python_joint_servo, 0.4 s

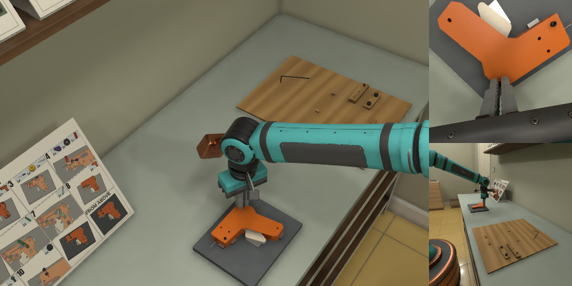R joints -31 0 112 0 68 35, 551 296 52, 0 1 -100, 8 100 1, 5. Camera -66 717 1060, 60 -34 -73, -53 -85 -4
arm.servo_j([-0.540, -0.004, 1.947, 0.008, 1.194, 0.620])
arm.gripper.move(0.005)

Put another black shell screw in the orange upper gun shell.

arm.servo_j([-0.541, -0.004, 1.950, 0.000, 1.189, 1.678])
arm.gripper.move(0.000)
